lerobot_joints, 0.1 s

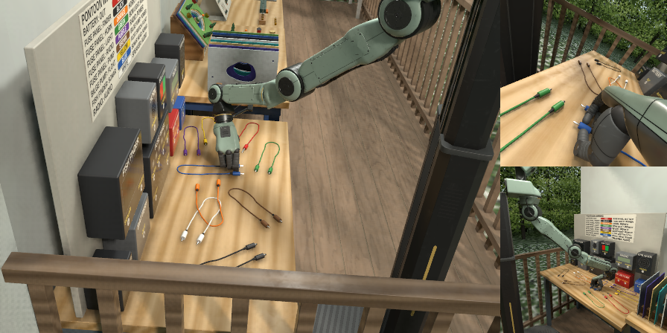R joints 25 41 30 20 -103 -131, 533 -161 -1, -17 -6 -98, -32 95 0, 3, tips 22 40 129, 24 72 131, 8 52 90, -14 48 79. Torso joints 694. Base. Camera 130 1264 964, 20 -82 -54, -96 -28 6
{"j1.pos": 25.2, "j2.pos": 41.2, "j3.pos": 29.6, "j4.pos": 20.2, "j5.pos": -103.2, "j6.pos": -131.3, "grip.pos": 2, "thumb_x.pos": 22.1, "thumb_y.pos": 40.1, "thumb_z.pos": 128.8, "index_x.pos": 24.0, "index_y.pos": 71.6, "index_z.pos": 130.9, "middle_x.pos": 7.8, "middle_y.pos": 52.3, "middle_z.pos": 89.9, "ring_x.pos": -13.7, "ring_y.pos": 48.5, "ring_z.pos": 79.3, "t1.pos": 694.4, "forward.pos": 0.0, "left.pos": 0.0, "turn_left.pos": 0.0}

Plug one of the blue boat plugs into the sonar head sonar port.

{"j1.pos": 25.1, "j2.pos": 41.2, "j3.pos": 29.7, "j4.pos": 20.2, "j5.pos": -103.2, "j6.pos": -131.3, "grip.pos": 0, "thumb_x.pos": 22.1, "thumb_y.pos": 42.1, "thumb_z.pos": 128.8, "index_x.pos": 25.0, "index_y.pos": 66.6, "index_z.pos": 130.9, "middle_x.pos": 7.7, "middle_y.pos": 52.6, "middle_z.pos": 90.4, "ring_x.pos": -13.7, "ring_y.pos": 48.5, "ring_z.pos": 79.2, "t1.pos": 694.5, "forward.pos": 0.1, "left.pos": 0.0, "turn_left.pos": 0.0}
